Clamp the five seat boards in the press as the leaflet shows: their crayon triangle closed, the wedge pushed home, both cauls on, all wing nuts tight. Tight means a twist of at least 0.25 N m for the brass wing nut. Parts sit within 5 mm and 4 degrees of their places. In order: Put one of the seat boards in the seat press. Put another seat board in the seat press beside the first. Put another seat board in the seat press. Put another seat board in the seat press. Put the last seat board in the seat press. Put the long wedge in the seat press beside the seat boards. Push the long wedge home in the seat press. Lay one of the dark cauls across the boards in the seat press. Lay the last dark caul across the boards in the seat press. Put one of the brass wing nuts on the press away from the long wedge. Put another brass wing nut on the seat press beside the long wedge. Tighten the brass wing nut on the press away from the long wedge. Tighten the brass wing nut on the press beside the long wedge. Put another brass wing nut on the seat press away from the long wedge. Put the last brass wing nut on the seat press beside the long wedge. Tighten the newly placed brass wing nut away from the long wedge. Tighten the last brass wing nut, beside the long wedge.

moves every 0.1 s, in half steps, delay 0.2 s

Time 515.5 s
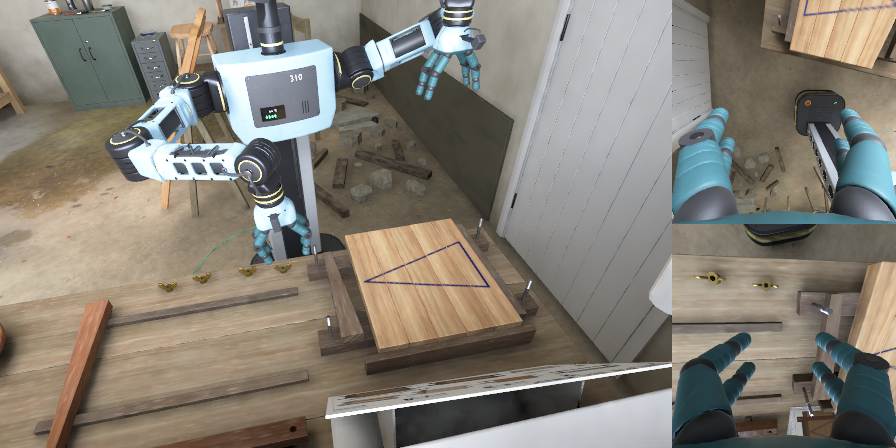C539 R462637399509600502597491522066t519458631i519541631m481541631r481458631e388588426 L562578475500600500407500462112t519566631i519434631m481434631r481566631e573558541

R366502469
R365502474
R365500475501498504500
R367498475499498504500e430488541
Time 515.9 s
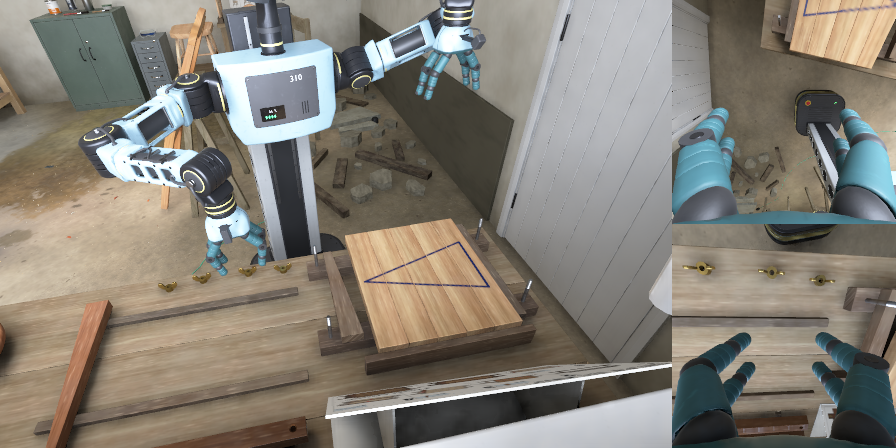C539 R438637393507600501597493523066t519458631i519541631m481541631r481458631e372588431 L562578474500600500407500462112t519566631i519434631m481434631r481566631e573558541

R368498477499498504500e436482542
R371500480499498504500
R369500483499498504500
R367498481499498504500
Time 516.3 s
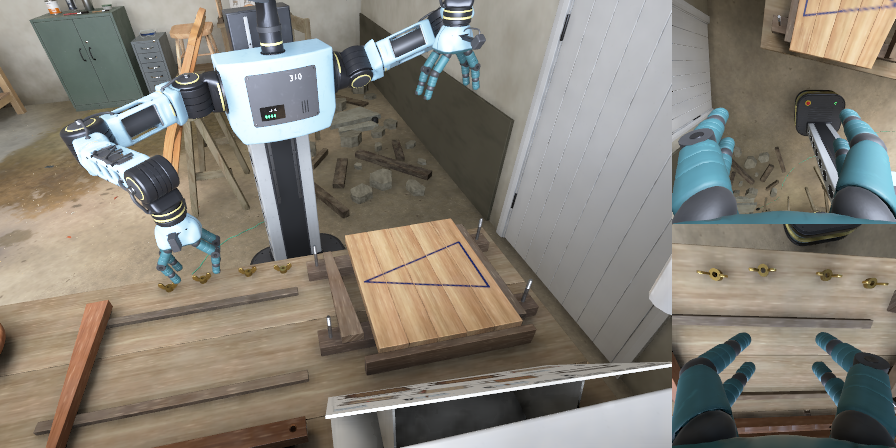C539 R415637388505600501597494524066t519458631i519541631m481541631r481458631e358586439 L561578474500600500407500462112t519566631i519434631m481434631r481566631e573558541

R367498483499498504500
R368498485499498504500
R368500487
R368502487499498504500
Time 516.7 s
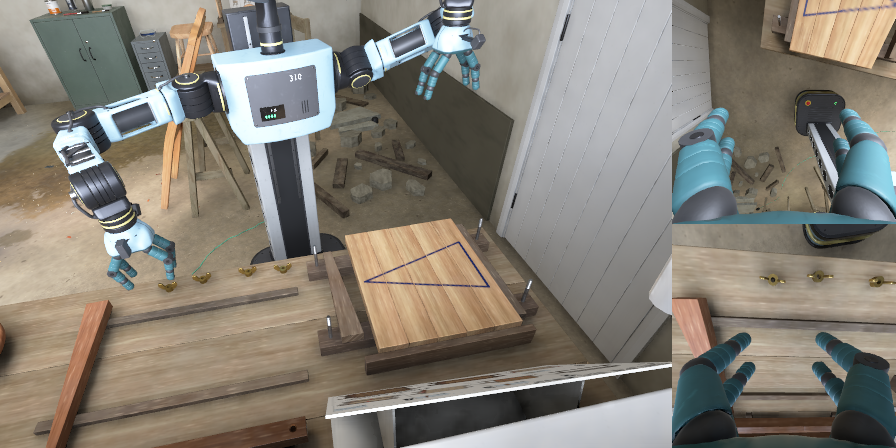C539 R391637385504600501597496525066t519458631i519541631m481541631r481458631e348585447 L561578474500600500407500462112t519566631i519434631m481434631r481566631e573558541

R370504487499498504500
R375508487
R394530491499500504500
R417552493
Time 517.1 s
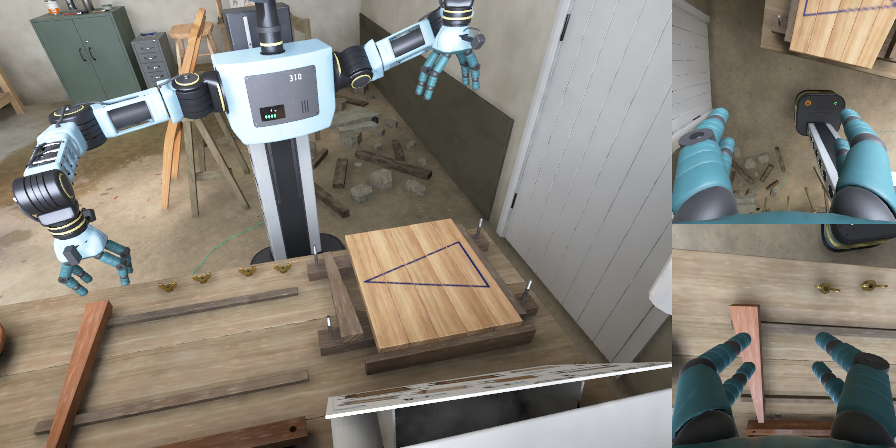C539 R368638382502600501596498527066t519458631i519541631m481541631r481458631e343584454 L561578474500600500407500462112t519566631i519434631m481434631r481566631e573558541

R451560496
R479552497499500502500
R496532501
hold
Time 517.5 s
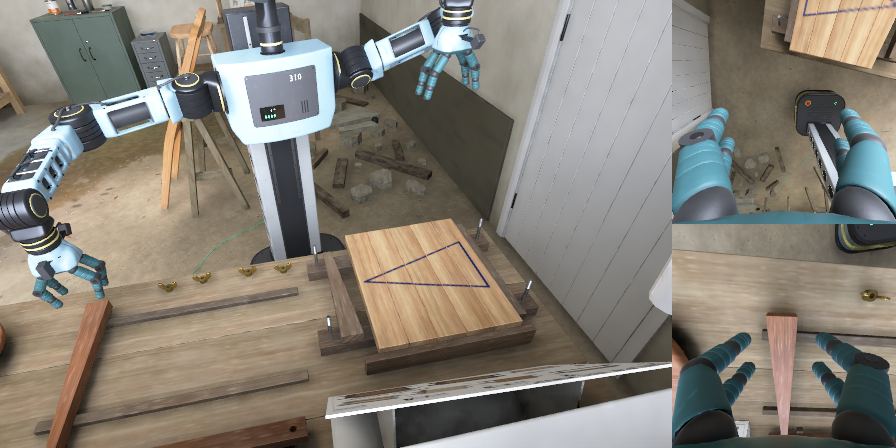C539 R354646381501600501596499527066t519458631i519541631m481541631r481458631e342584456 L561578474500600500407500462112t519566631i519434631m481434631r481566631e573558541

hold
hold
R501512502t500501500i500499500m500499500
R499526504t500506500i500491500m500491500r500508500
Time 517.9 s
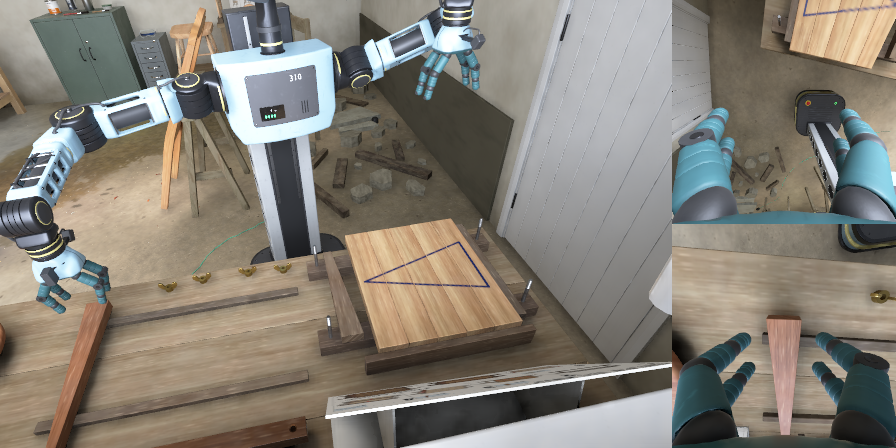C539 R354649381500600501596500527066t519458631i519541631m481541631r481458631e342585456 L561578474500600500407500462112t519566631i519434631m481434631r481566631e573558541

R498544507500498500500t500504500i500497500m500498500r500504500
R498554509t500508500i500489499m500489499r500511499
R498550507t499500500i500502500m500502500r500499500
R499538502499500502500t500499500
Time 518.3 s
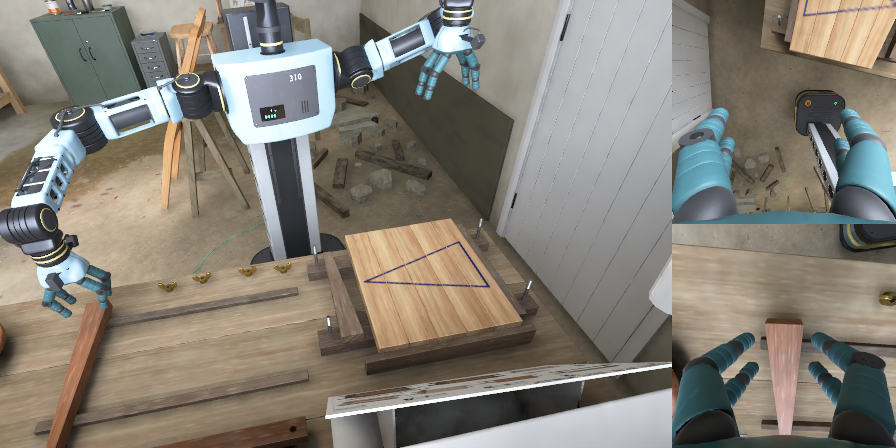C539 R354655381500600501596499527058t519462631i519536631m481536631r481463631e342585456 L561578474500600500407500462112t519566631i519434631m481434631r481566631e573558541

R498524501r500496500
R498518501
R498510501
hold
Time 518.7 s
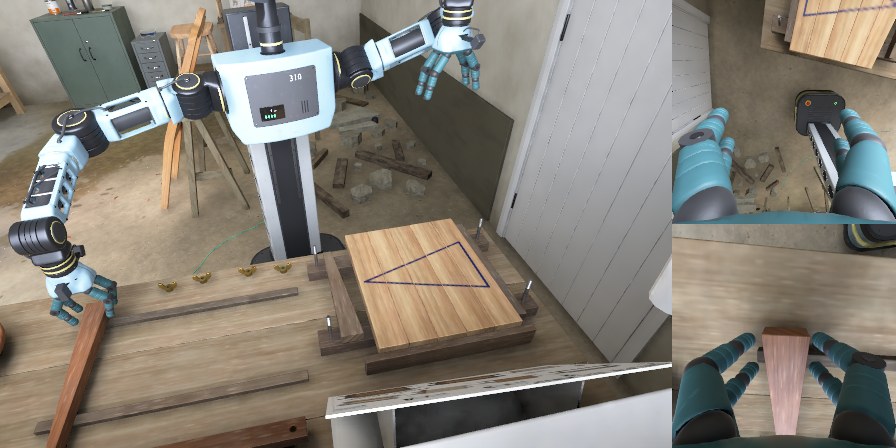C539 R353662381499600501596500527059t519462631i519537631m481537631r481462631e342587455 L561578474500600500407500462112t519566631i519434631m481434631r481566631e573558541

R501500502
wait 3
Rt500512500i500488500m500488500r500512500
hold
Rt500512500i500488500m500488500r500512500
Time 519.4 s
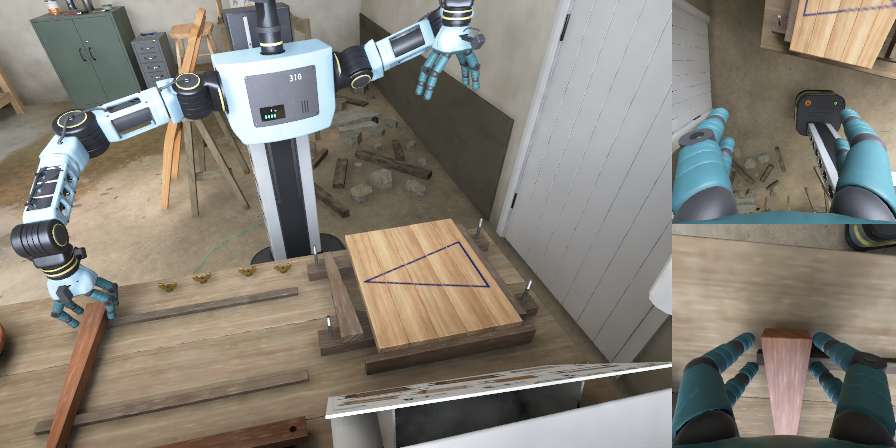C539 R353663381499600500596501527059t519462631i519538631m481538631r481462631e343587455 L561578474500600500407500462112t519566631i519434631m481434631r481566631e573558541

Rt500504500i500499500m500492500r500508500
Rt500511497i500483496m500484496r500514496
Rt500522492i500466487m500468487r500530488
Rt500530488i500454478m500457478r500541479
hold
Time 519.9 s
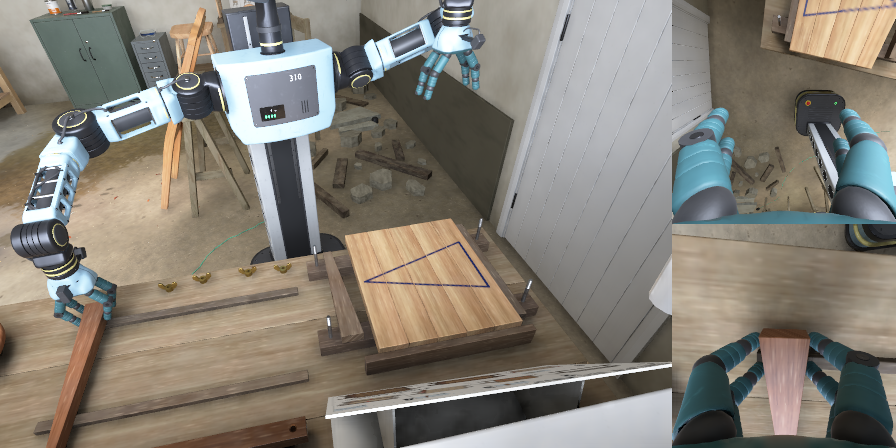C539 R353663381499600500596501528043t519471631i519531631m481529631r481473631e343587455 L561578474500600500407500462112t519566631i519434631m481434631r481566631e573558541

Ri500456478r500539480
hold
R499490502
R499476502
R499452502
R503426503
R507400504
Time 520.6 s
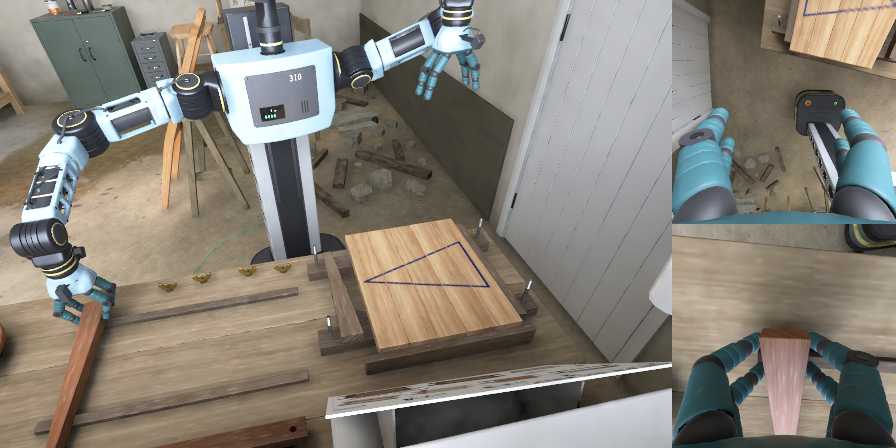C539 R353661381499600501596501528041t519472630i519530631m481528631r481474631e342587455 L561578474500600500407500462112t519566631i519434631m481434631r481566631e573558541

R512380505498500499500
R530382511
R556402523
R584432536
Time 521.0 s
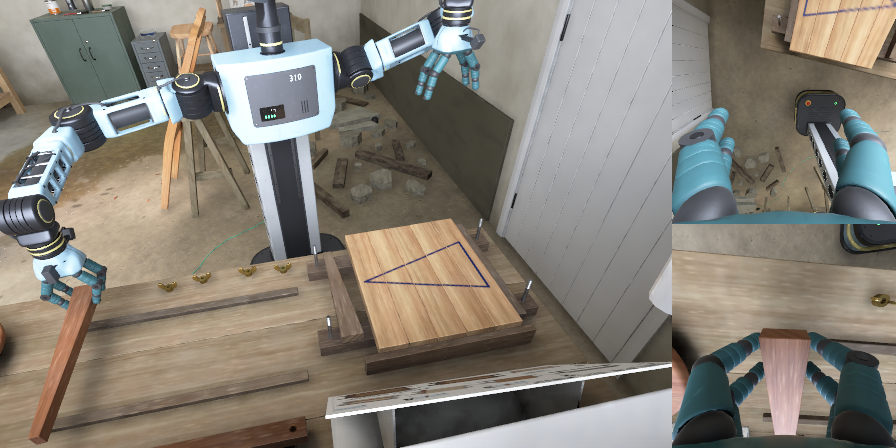C539 R354643382499600500596501527041t519472630i519530631m481528631r481474631e340583458 L561578474500600500407500462112t519566631i519434631m481434631r481566631e573558541

R605460545
R617478552
R620488555
R622492555499502498500
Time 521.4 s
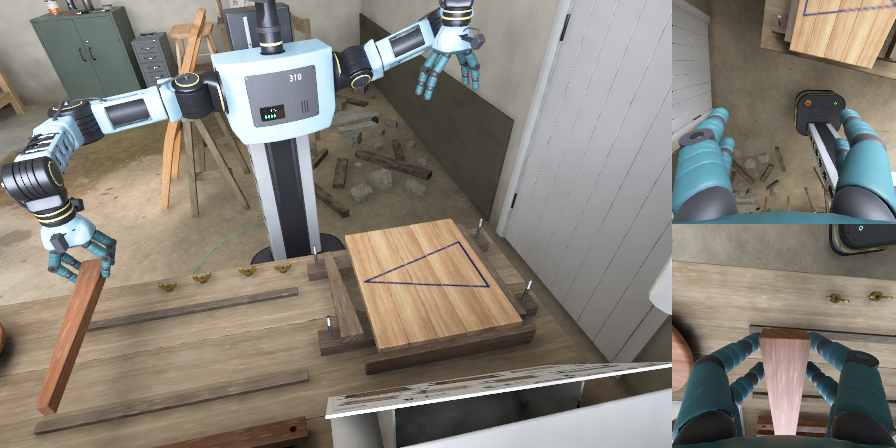C539 R366632386499600499596501527041t519472630i519530631m481528631r481474631e340582459 L561578474500600500407500462112t519566631i519434631m481434631r481566631e573558541

R622496555e516500475
R622500557e521500470 Le499494502
R622502561
R619500566
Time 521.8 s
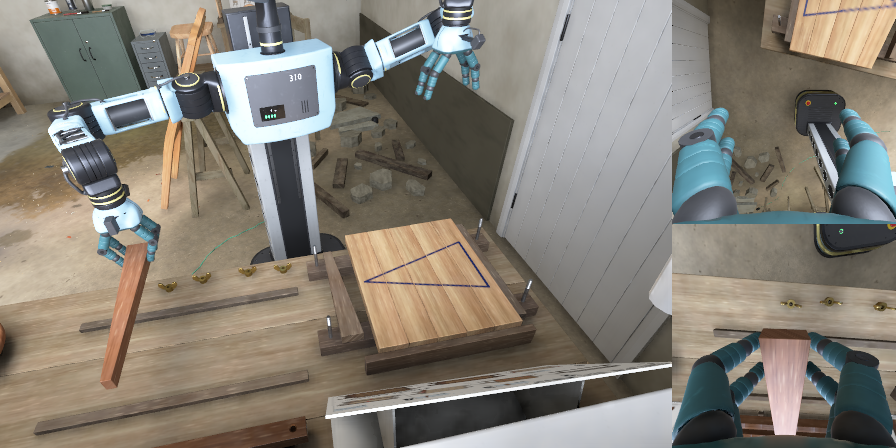C539 R388631396499600499596502527041t519473630i519530631m481528631r481474631e341583456 L561578474500600500407500462112t519566631i519434631m481434631r481566631e573558541

R619500568
R622498569
R622498569e559506441
R620498572499500498500
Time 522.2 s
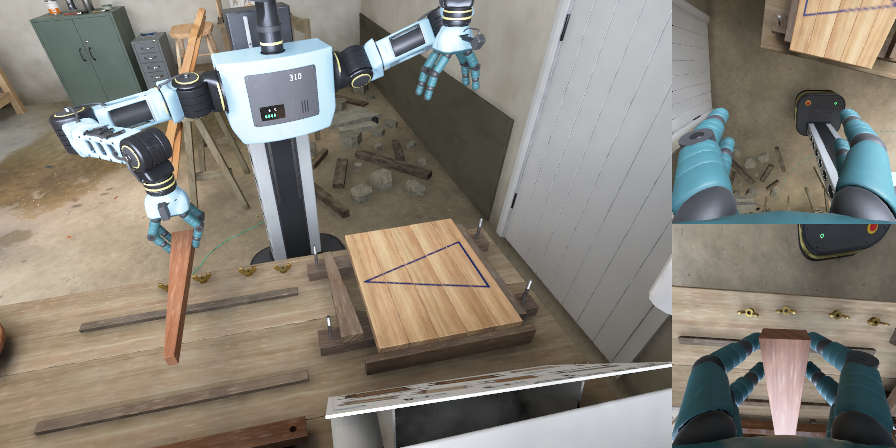C539 R409631406499600499596502526041t519473630i519530631m481528631r481474631e347584449 L561578474500600500407500462112t519566631i519434631m481434631r481566631e572557541

R617498575
R617498575
R618502572
R618502572
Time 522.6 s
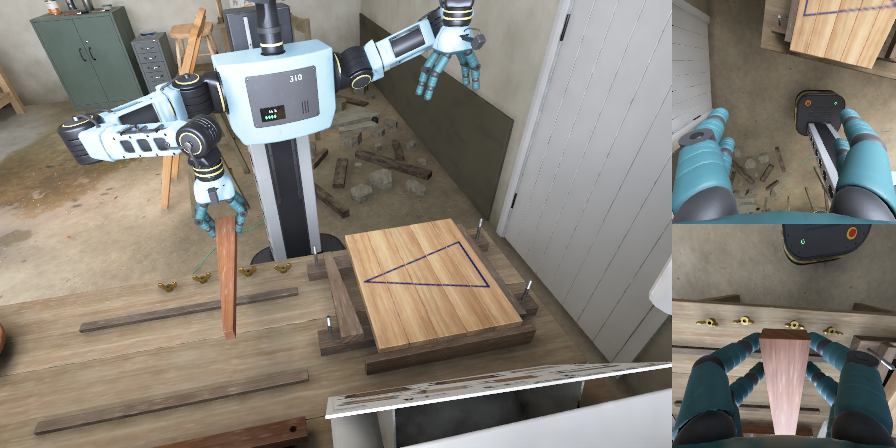C539 R430631418498600499597502526041t519473630i519530631m481528631r481474631e358585439 L561578474500600500407500462112t519566631i519434631m481434631r481566631e572558541

R617502577
R614500580499502498500
R612498580e623498474
R610498581
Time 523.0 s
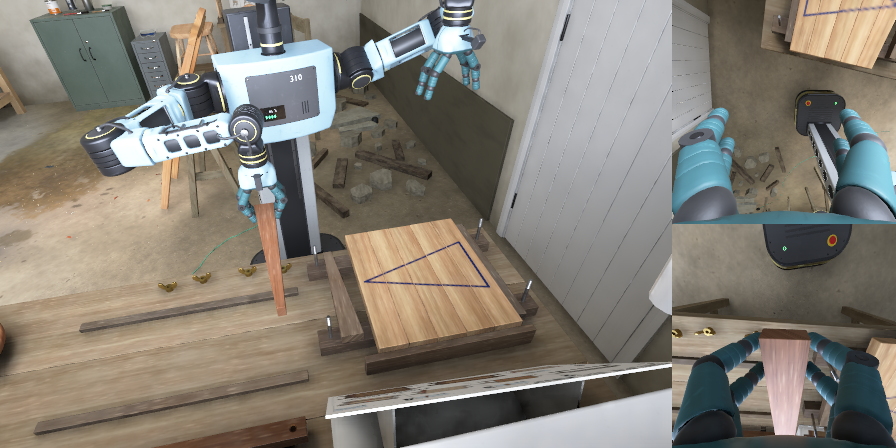C539 R451632431498600499597502526041t519473630i519530631m481528631r481474631e377587429 L562578474500600500407500462112t519566631i519434631m481434631r481566631e572558541

R610500581499500496500
R605512576
R593530569
R568544553
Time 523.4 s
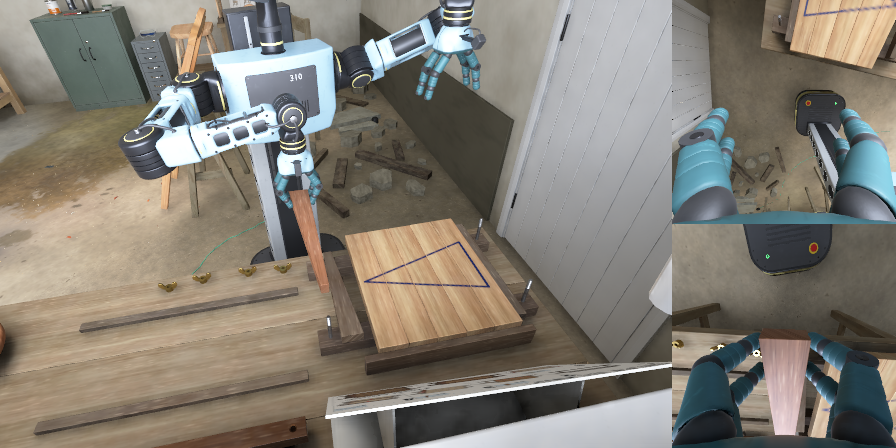C539 R471632444498600499597502525041t519473630i519530631m481528631r481474631e399587425 L562578474500600500407500462112t519566631i519434631m481434631r481566631e572558541

R537546532
R514536513
R501520504
hold
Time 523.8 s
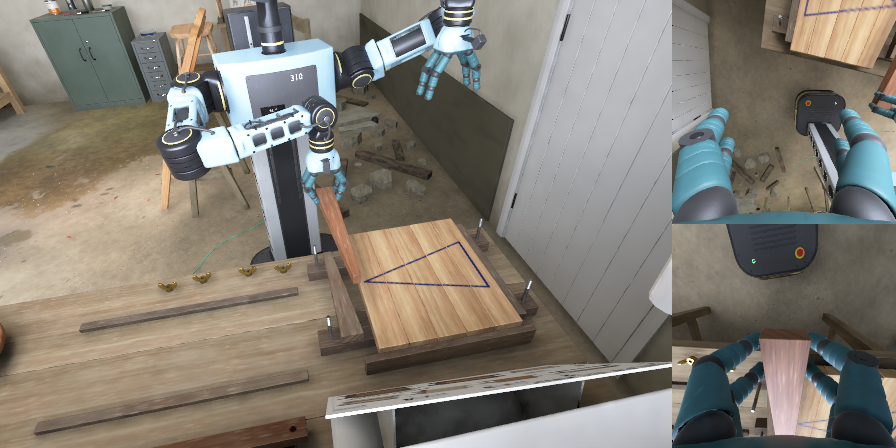C539 R484638454498600499597502525041t519473630i519530631m481528631r481474631e414590428 L562578475500600500407500462112t519566631i519434631m481434631r481566631e572558541

hold
hold
hold
hold
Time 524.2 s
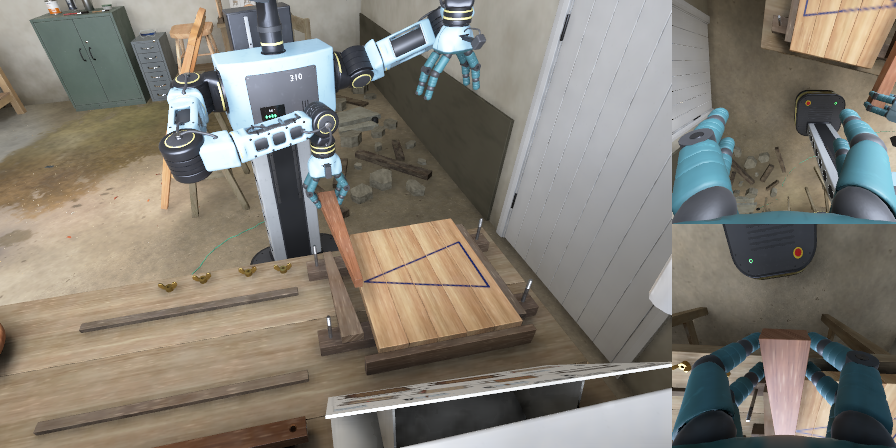C539 R485641454499600500597501525041t519473630i519530631m481528631r481474631e414591428 L562578474500600500407500462112t519566631i519434631m481434631r481566631e572558541

R498498501498500499500
R498500501
R497512503496500499500
R495528503493500498500
R493548504491500498500
R492562502491500496500
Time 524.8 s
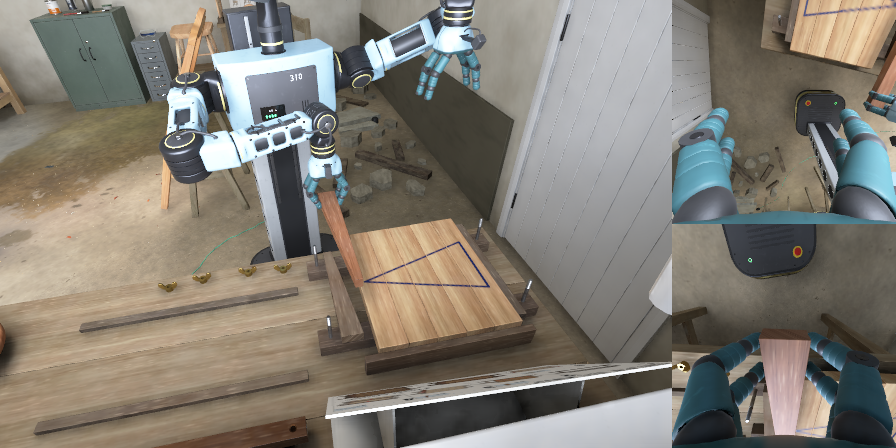C539 R485642454500600499597501525041t519473630i519530631m481528631r481474631e414592428 L562578474500600500407500462112t519566631i519434631m481434631r481566631e572558541

R494564500493500498500
R496558493e497518503
R500540477e496508501
R505522464
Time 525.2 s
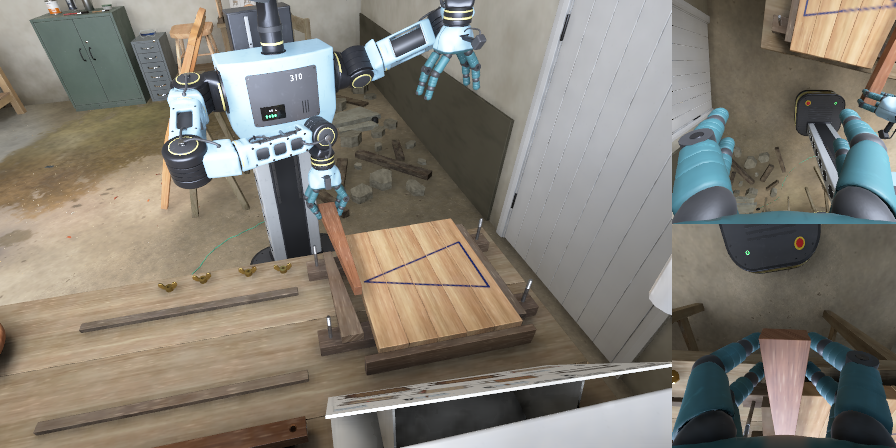C539 R484652454501600495597501525041t519473630i519530631m481528631r481474631e414596428 L562578474500600500407500462112t519566631i519434631m481434631r481566631e572558541

R508506452
R510500452
R511496456
R509496463
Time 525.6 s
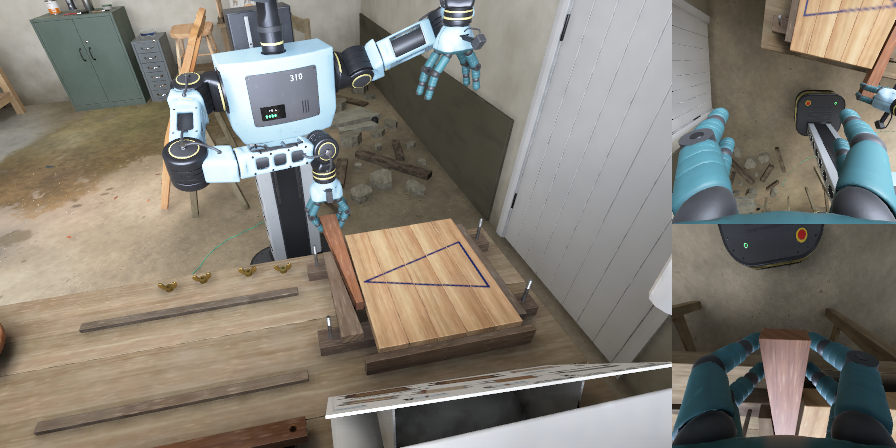C539 R485658449500600495597501525041t519473630i519530631m481528631r481474631e413597428 L562578474500600500407500462112t519566631i519434631m481434631r481566631e572558541

R506496469500500500500
R504496474
R502496485
hold
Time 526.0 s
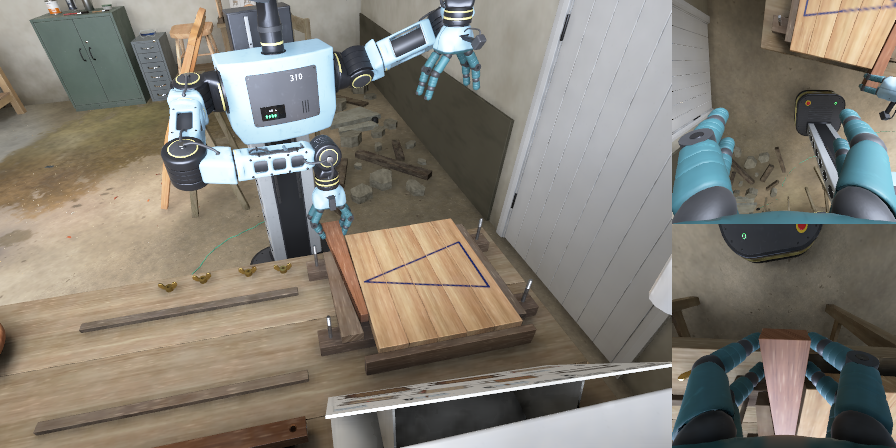C539 R487657441500600495597501525041t519473630i519530631m481528631r481474631e413596428 L562578474500600500407500462112t519566631i519434631m481434631r481566631e572558542

hold
R498498501
hold
hold
hold
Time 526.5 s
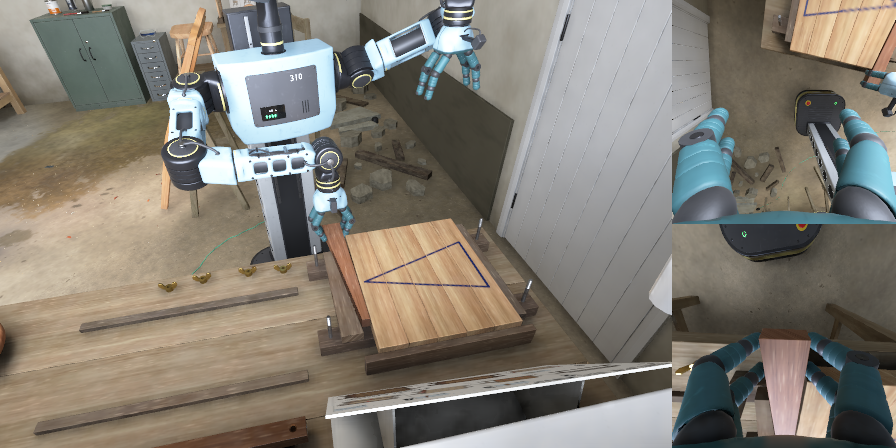C539 R488657439500600495597501525041t519473630i519530631m481528631r481474631e413596428 L562578474500600500407500462112t519566631i519434631m481434631r481566631e572558542

R496498501
hold
R496498501
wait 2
R497500505t500514496i500475492m500476492r500521493
R494502510t500499500i500500501m500499500r500499500
R493502514498502499500t500498500i500502500m500502500r500498500
R494502516t500497500i500504500m500504500r500496500
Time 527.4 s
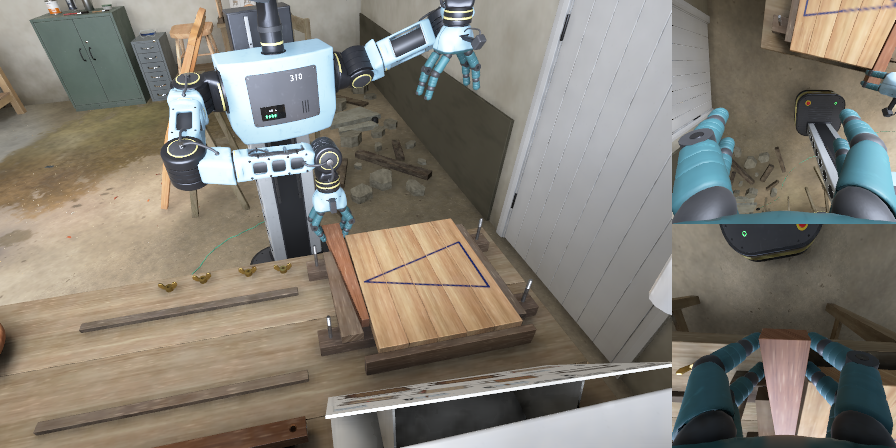C539 R487657439500600495597501525041t519472630i519530631m481528631r481474631e413596428 L562578474500600500407500462112t519566631i519434631m481434631r481566631e572558542

R494500516498502499500t500492501i500509500m500509500r500490500
R493500522496502499500t500491501i500509500m500510500r500490500
R488504540491504498500i500505500m500507500r500492500
R481508561489506497500t500498500i500501500m500503500r500497500
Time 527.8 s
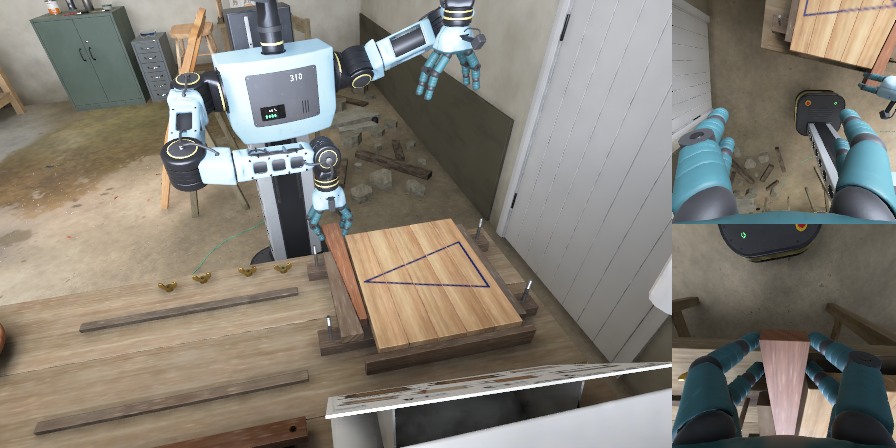C539 R487658442501600494597501524050t519468630i519534631m481532631r481469631e412597428 L562578475500600500407500462112t519566631i519434631m481434631r481566631e572558542

R474506565488508495500r500499500
R466504552491506496500m500499500e493498498
R454502529e476494494
R447500504498502501500
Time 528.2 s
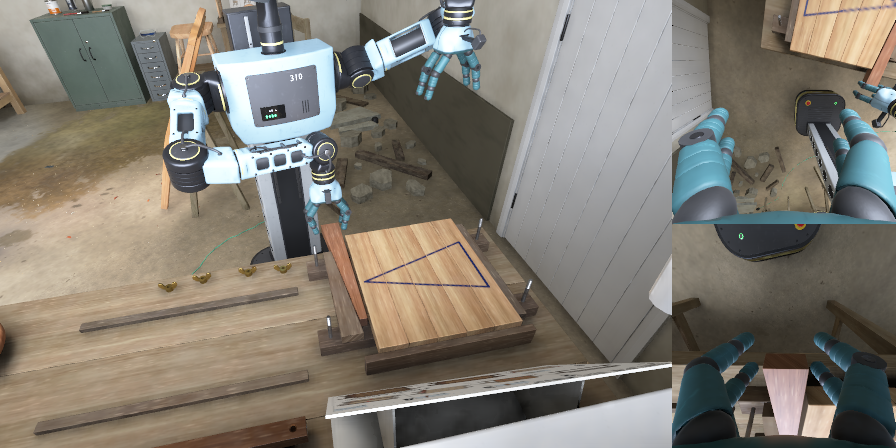C539 R484659450502599488598500521061t519462631i519539631m481539631r481462631e413598429 L562578475500600500407500462112t519566631i519434631m481434631r481566631e572558541

R462498475
R484498457
R501498448
R507496447
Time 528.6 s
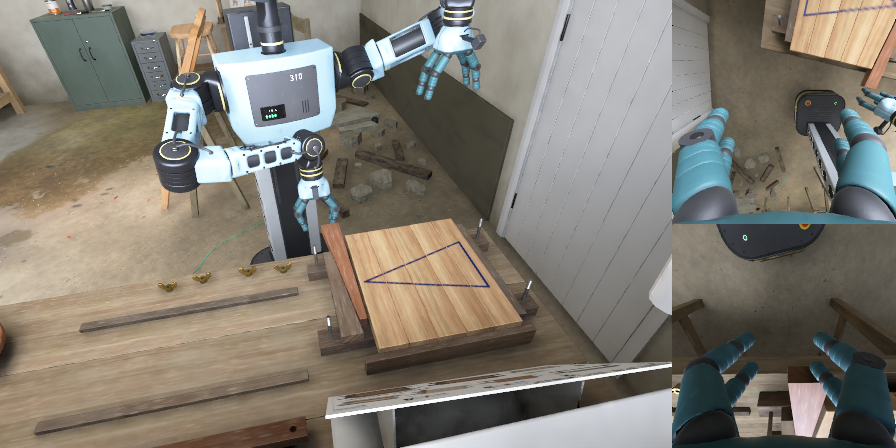C539 R476659452503599485598500519061t519462631i519539631m481538631r481462631e407597427 L562578474500600500407500462112t519566631i519434631m481434631r481566631e572558541

R507496447
R505498449
R504500460m500499499
R503500470
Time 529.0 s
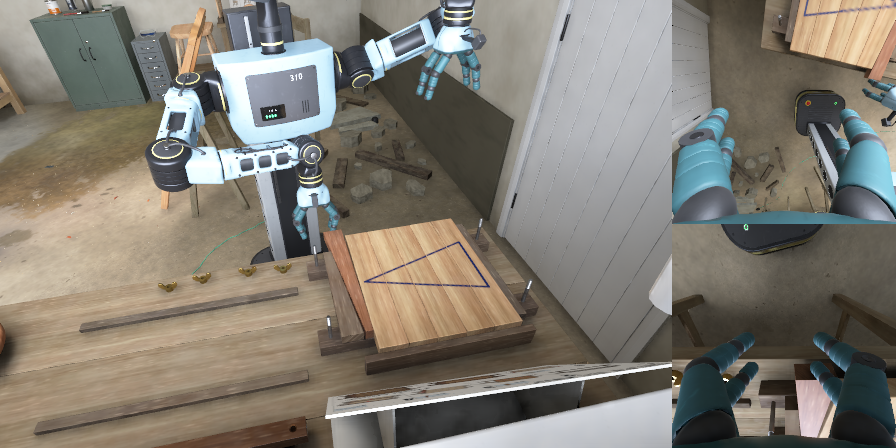C539 R477659443503599486598500519061t519462631i519539631m481538631r481462631e404596427 L562578475500600500407500462112t519566631i519434631m481434631r481566631e572558541

R503500479
R502500483
Rm500499500
hold
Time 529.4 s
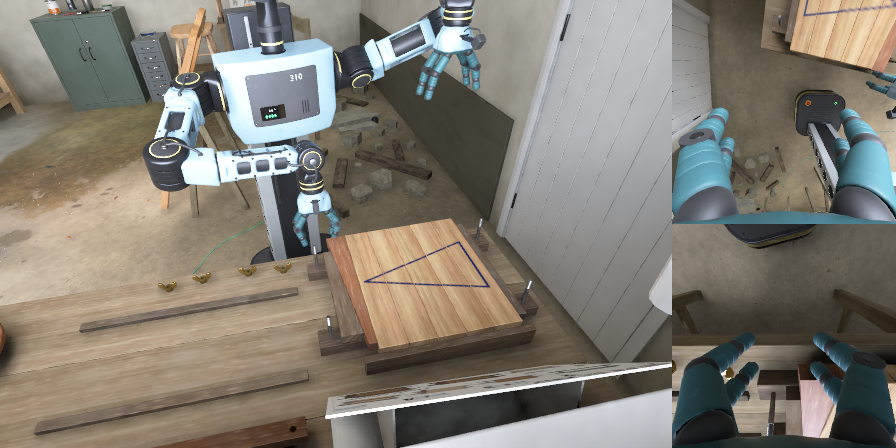C539 R478659437503599486598500519061t519462631i519539631m481538631r481462631e404595427 L562578475500600500407500462112t519566631i519434631m481434631r481566631e572558541

hold
hold
Rm500499501
hold
hold
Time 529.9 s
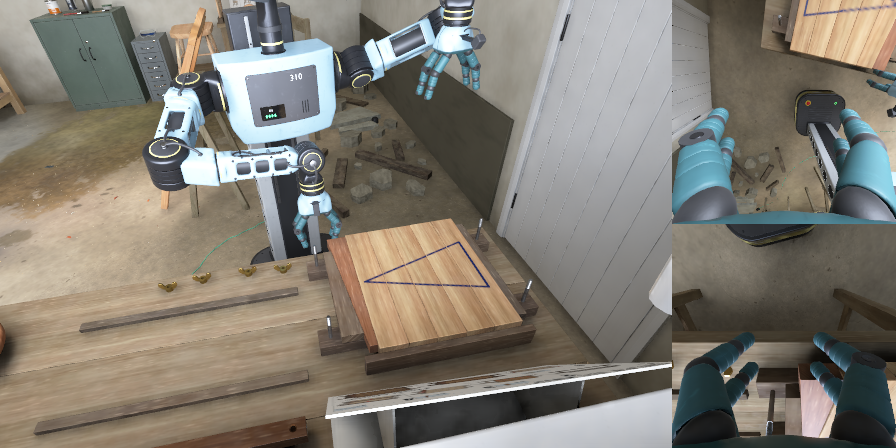C539 R478659436503599486598500520061t519462631i519539631m481538631r481462631e404595427 L562578475500600500407500462112t519566631i519434631m481434631r481566631e572558541

R497488505t499498500i500501500m500501501r500498500
R495474512
R490444511508502500500m500502500
R481422505515502502500
R450426484515506502500
R420446463509508502500e419470499
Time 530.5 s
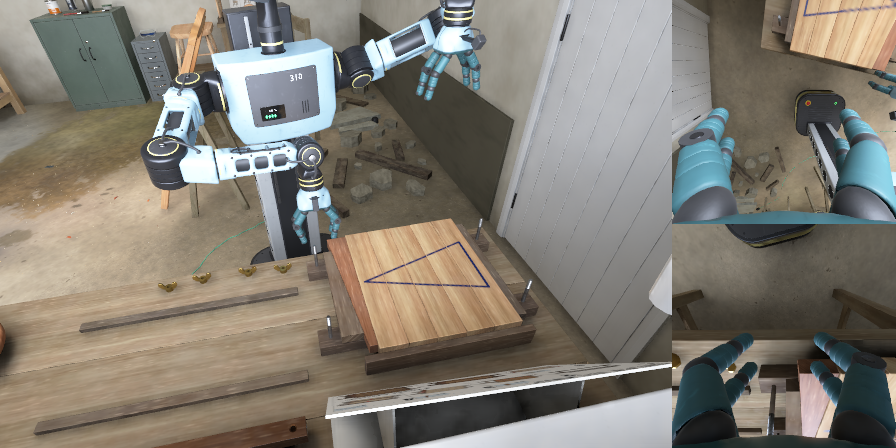C539 R478655437503599487598500519063t518460631i519539631m481539632r481461631e403594426 L562578474500600500407500462112t519566631i519434631m481434631r481566631e572558541

R394464451504510501500
R382472446504510501500
R378476443504512501500
R377476441503512503500
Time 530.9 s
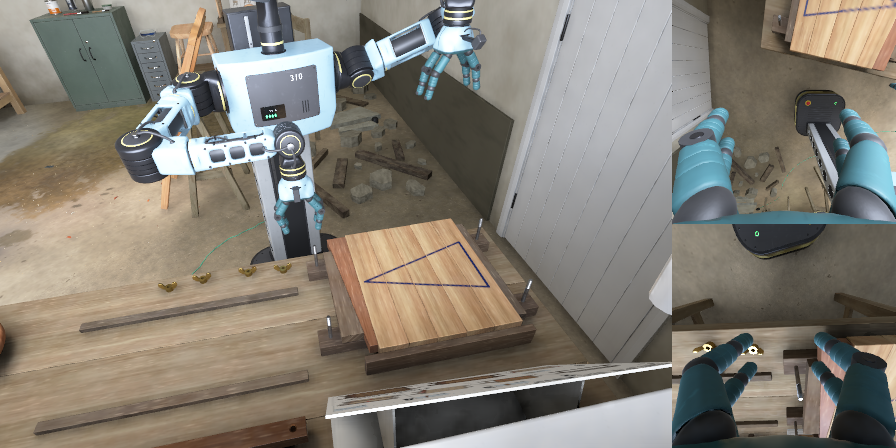C539 R466644432502600493599499515063t518460631i519540631m481540632r481461631e390589426 L562578474500600500407500462112t519566631i519434631m481434631r481566631e572557541

R378478445503512503500
R382478446502512501500
R381478449502512501500
R379478447502512501500
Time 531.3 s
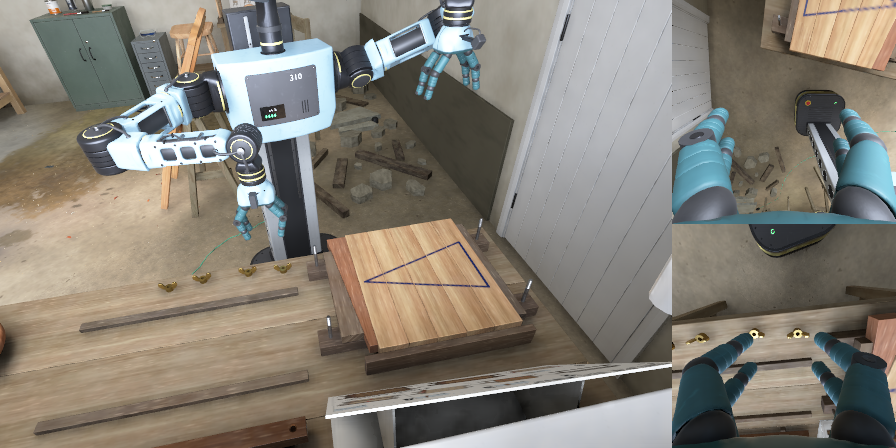C539 R445640422501600495600499508063t518460631i519540631m481540631r481461631e369586432 L562578474500600500407500462112t519566631i519434631m481434631r481566631e572558542

R375478450503512503500
R372478453501512504500
R373478457501512502500
R376478460502512501500
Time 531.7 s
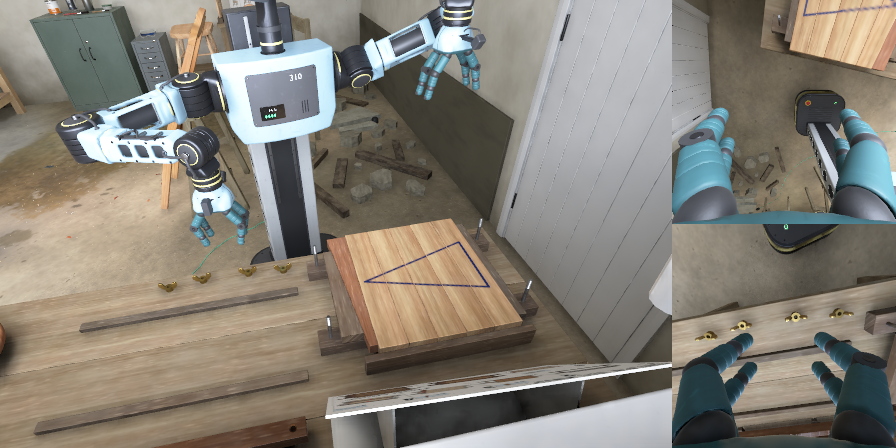C539 R424636412501600496600499501063t518460631i519540631m481540631r481461631e353584443 L561578474500600500407500462112t519566631i519434631m481434631r481566631e572558542

R378476462502512501500
R379476464502512501500
R377476466501512502500
R375478467501512502500
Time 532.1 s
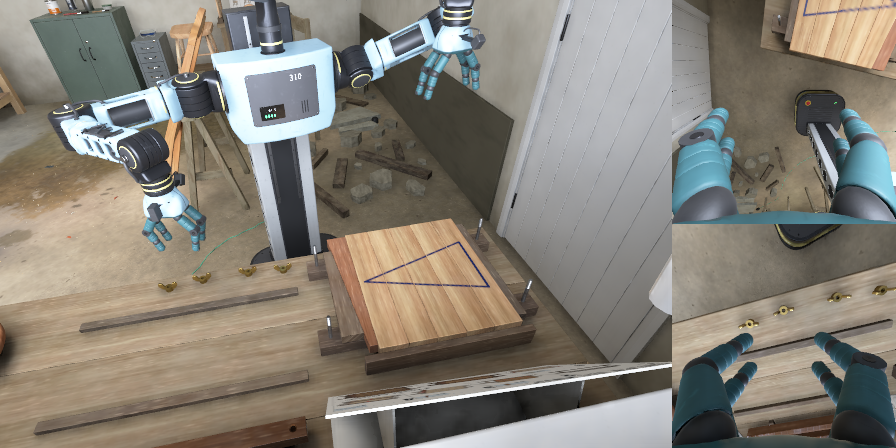C539 R400631404501600498600499493063t518460631i519540631m481540631r481461631e341582456 L561578474500600500407500462112t519566631i519434631m481434631r481566631e572557541

R373478467502512501500
R373476467502512501500
R379476472502510501500
R389476478501510502500
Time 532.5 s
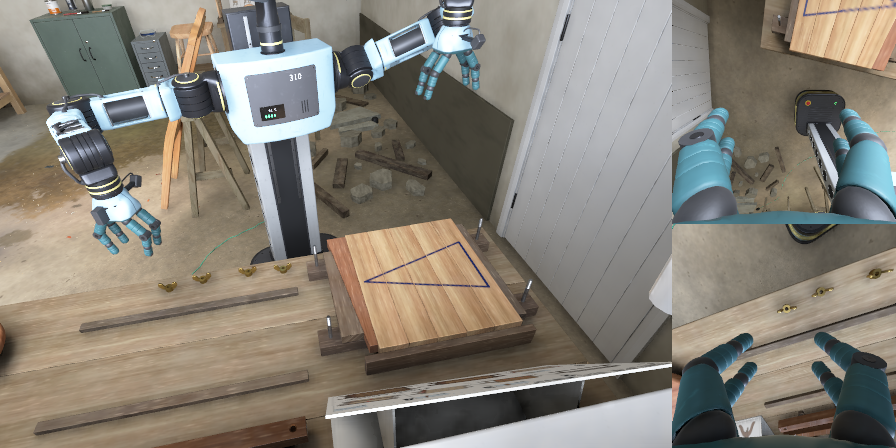C539 R380628398501600499599499486063t518460631i519540631m481540631r481461631e338581462 L561578474500600500407500462112t519566631i519434631m481434631r481566631e572557541

R411482484501508502500
R437488488501506502500
R467494492
R487496497
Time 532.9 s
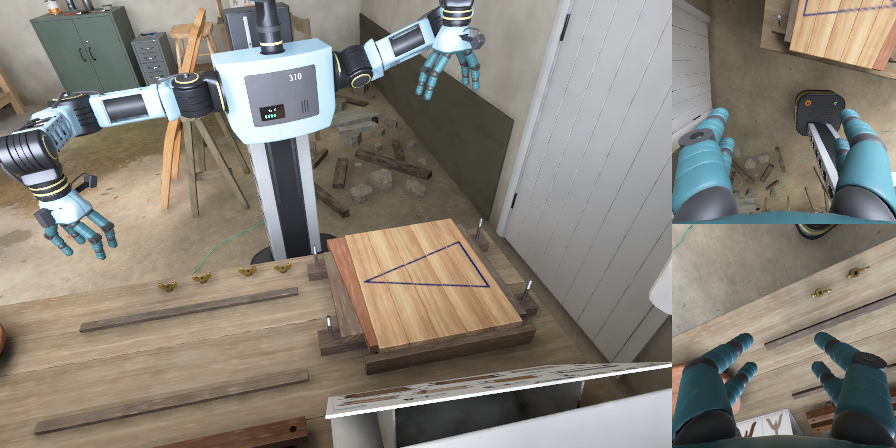C539 R360624394501600500598499481063t518460631i519540631m481540631r481461631e336580465 L561578474500600500407500462112t519566631i519434631m481434631r481566631e572557541

hold
hold
hold
hold
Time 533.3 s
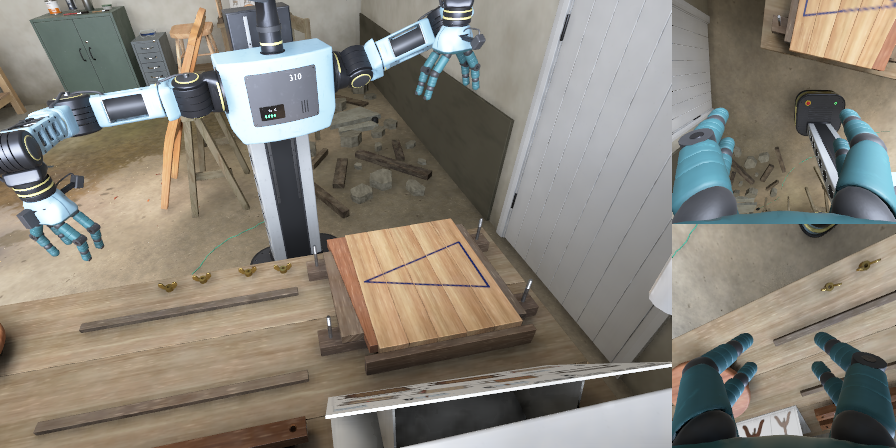C539 R356623392501600501598500479063t518460631i519540631m481540631r481461631e336580465 L561578474500600500407500462112t519566631i519434631m481434631r481566631e572557541

hold
R502498501
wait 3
B501500501
B506497507
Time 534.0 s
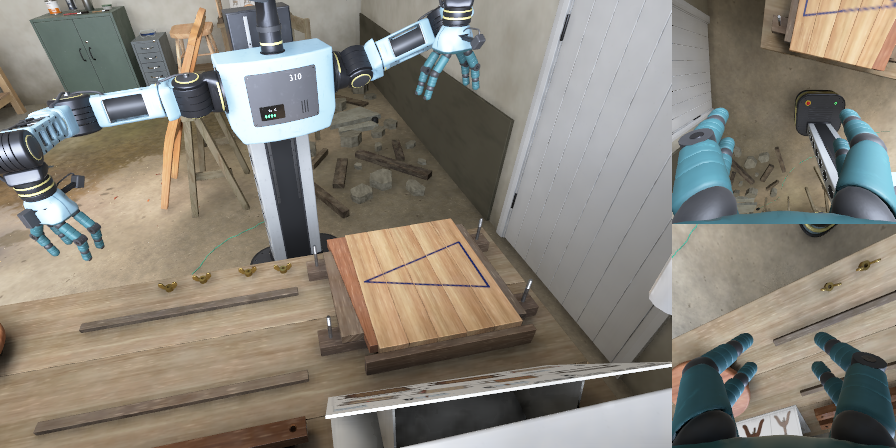C539 R356623392500600501598500479063t518460631i519540631m481540631r481461631e336580465 L561578474500600500407500462112t519566631i519434631m481434631r481566631e572557541

R501500502 B516491517
B527484529
B538479540
B546475550
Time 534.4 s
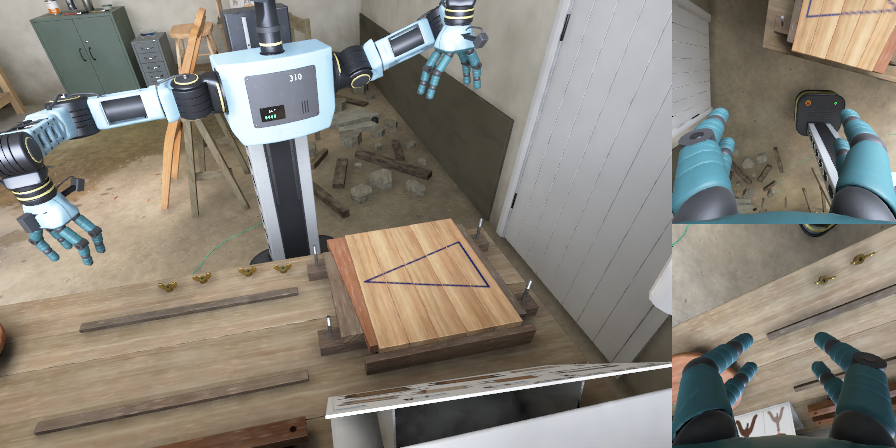C539 R361622385500600500598500483063t518460631i519540631m481540631r481461631e338580459 L563578475500600500409500459112t519566631i519434631m481434631r481566631e572557541

B552473556
B555471559
B556471559
B553472557
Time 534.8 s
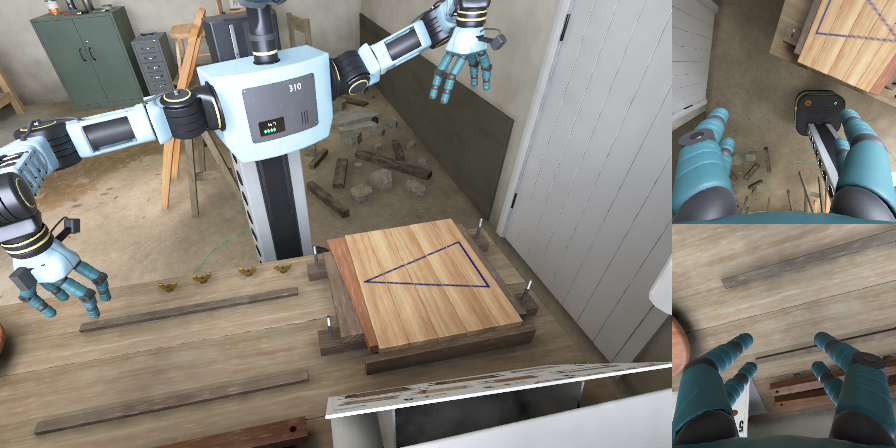C539 R382623350500600501600500498063t518460631i519540631m481540631r481461631e347580423 L568578468500600500416500445112t519566631i519434631m481434631r481566631e568557537

B548475552
B541478544
B532483534
B520489522
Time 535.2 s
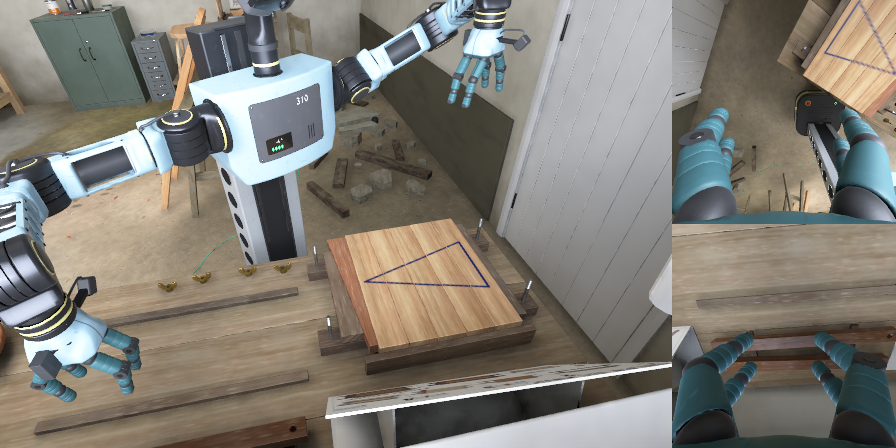C539 R412624316500600501599500514063t518460631i519540631m481540631r481461631e366580382 L576578464500600501426500432112t519566631i519434631m481434631r481566631e563558532

B509495510
hold
hold
hold
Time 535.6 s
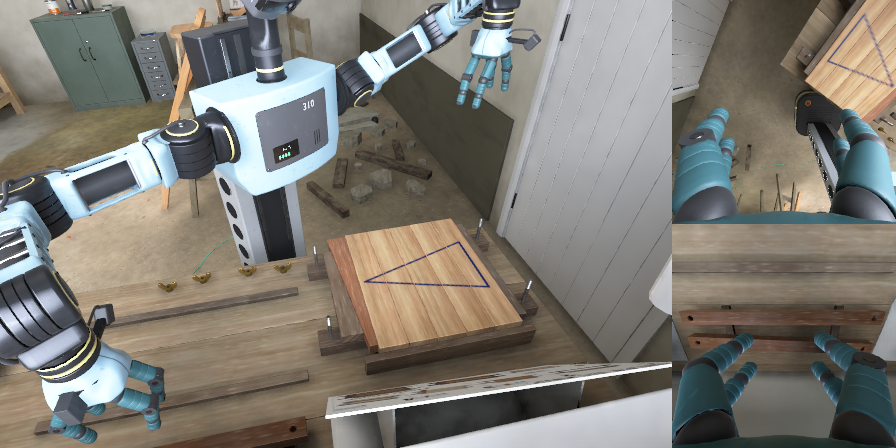C539 R423623306500600501598500520063t518460631i519540631m481540631r481461631e375580366 L579578463500600500430500428112t519566631i519434631m481434631r481566631e562558530

hold
R501504504500510500500t500505500i500496500m500496500r500505500
R499504513500524500500
R498506525500546500500i500495500m500496500r500505500 L497498505
